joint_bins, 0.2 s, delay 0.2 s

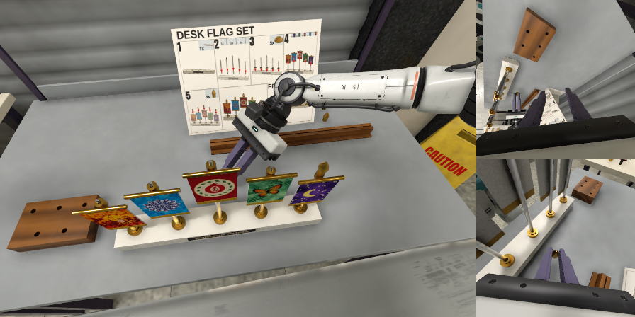R joints 79 35 -103 87 -56 55 -78, 426 -32 65, -25 59 -77, 92 39 0, 17. L joints 84 93 -78 97 123 -68 -51, 462 411 263, 42 -53 -74, 78 62 0, 51. Torso joints 354. Base. Head -10 55. Camera 141 -13 552, 56 -10 -82, -17 -99 0

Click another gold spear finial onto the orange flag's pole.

144 120 130 130 135 132 144 2 128 128 128 128 128 128 128 101 128 128 128 128 128 128
